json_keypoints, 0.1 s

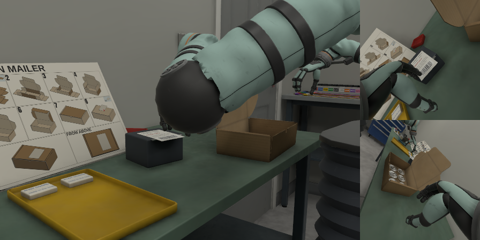R 438 -398 167, 9 19 -98, 45 87 21, 44, tips 13 11 105, 18 68 105, 4 67 105. L 458 210 112, 0 0 -100, -99 15 0, 67, tips 13 1 104, 18 -79 105, 4 -79 105. Base. Camera -114 760 276, 70 -69 -18, -70 -71 0
{"right": {"points": [426.3, -420.8, 284.2, 423.2, -426.3, 160.2, 451.9, -370.4, 173.6], "thumb": [12.7, 10.6, 104.8], "index": [17.8, 67.5, 105.1], "middle": [3.6, 67.3, 105.1]}, "left": {"points": [458.0, 210.2, 232.4, 414.9, 216.0, 112.3, 501.4, 203.3, 112.5], "thumb": [12.8, 0.8, 104.3], "index": [17.7, -78.8, 105.5], "middle": [3.6, -79.4, 105.1]}, "base": [0.0, 0.0, 0.000]}

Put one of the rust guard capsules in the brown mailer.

{"right": {"points": [426.3, -420.6, 284.2, 423.3, -426.0, 160.2, 451.9, -370.5, 173.5], "thumb": [12.7, 10.7, 104.8], "index": [18.5, 67.6, 104.9], "middle": [3.6, 67.0, 105.0]}, "left": {"points": [473.1, 271.5, 233.0, 428.9, 273.9, 113.3, 516.0, 269.5, 112.8], "thumb": [12.5, 0.9, 104.1], "index": [17.3, -79.4, 105.5], "middle": [3.5, -79.5, 105.1]}}
